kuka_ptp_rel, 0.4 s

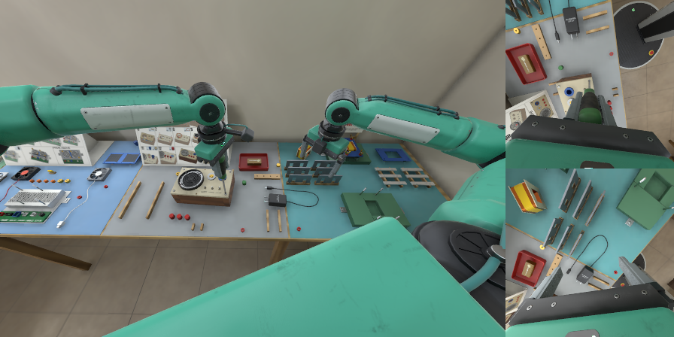R joints 76 79 -73 129 90 -94 -61, 424 -373 185, 0 0 -100, -94 -34 0, 110. L joints 104 12 -98 103 103 -82 -46, 479 -56 222, -2 -2 -100, -71 70 0, 29. Torso joints 625. Base. Head -20 49. Camera 128 -29 611, 62 -23 -75, -34 -94 0

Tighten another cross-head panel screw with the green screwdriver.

R: PTP_REL {A1 0.15, A2 -0.05, A3 0.11, A4 -0.05, A5 0.18, A6 -0.21, A7 0.01}
L: PTP_REL {A1 -2.93, A2 -0.03, A3 3.18, A4 -0.49, A5 -1.71, A6 -4.79, A7 -49.18}
L: GRIP(0.0)
SET_torso({t1 -1.6})
